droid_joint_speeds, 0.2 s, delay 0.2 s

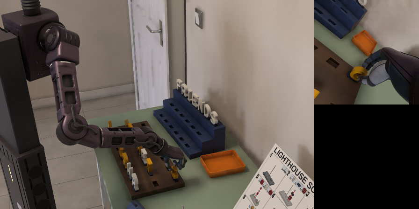R joints -33 37 22 93 38 -34 10, 296 -472 78, 5 -2 -100, 93 -36 6, 22, tips 13 22 105, 20 56 106, 5 56 106, -8 34 55, -18 33 50. Torso joints 807. Base. Camera -541 -1447 1063, 54 69 -48, 77 -64 -4

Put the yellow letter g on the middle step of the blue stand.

[0.00, 0.00, 0.00, 0.00, 0.00, 0.00, 0.00, 1.00, 0.003, 0.015, 0.000, 0.001, -0.015, 0.000, 0.000, -0.017, 0.000, 0.000, 0.000, 0.000, 0.000, 0.000, 0.000, 0.000, 0.000, 0.000, 0.00]
